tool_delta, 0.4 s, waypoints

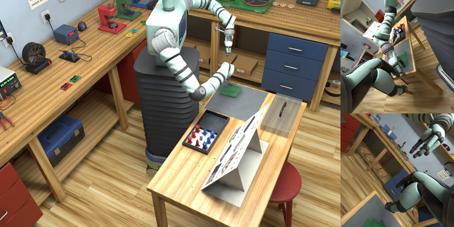R 293 1276 1658, 10 97 24, 34 -25 91, 29, tips 13 11 104, 13 68 106, 5 37 62. L 290 1177 1757, 0 100 0, -1 0 100, 16, tips 13 -19 105, 12 -59 105, 5 -36 62. Base. Camera 1320, -4 69 72, 100 6 0

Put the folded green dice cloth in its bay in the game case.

R469373454516497518501t500500500i500500500m500500501 L500499500500500500499t500500500i500500500m500500500 B500500500
